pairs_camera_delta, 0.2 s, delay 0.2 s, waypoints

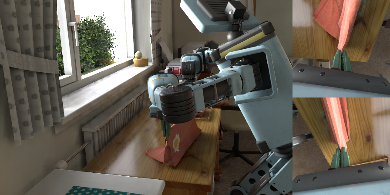R 235 51 1555, 9 97 24, -92 -1 38, 3. L 83 147 1207, 9 97 24, 92 1 -40, 4. Base. Camera 586, -5 -97 -25

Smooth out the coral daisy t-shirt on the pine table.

R: position x=-24 y=+23 z=+16 rotation rx=-0.4 ry=+0.3 rz=-1.0 grip=-3 | L: position x=-24 y=+23 z=+16 rotation rx=-0.3 ry=+0.1 rz=-0.5 grip=-1 | base forward=+0 left=+0 turn_left=+0.0
